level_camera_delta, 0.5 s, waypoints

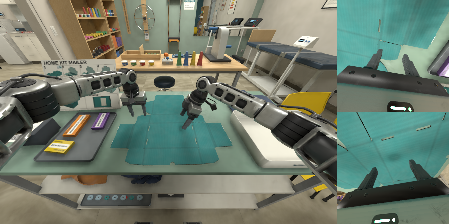R 77 397 409, -35 94 -1, 0 -1 -100, 88. L -159 397 458, 7 100 0, -100 7 -1, 56. Base. Head 0 40. Camera 454, 0 64 77, 100 0 0

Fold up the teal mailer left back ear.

R468551513501499513500 L498526509501500500500 B500500500 E500500
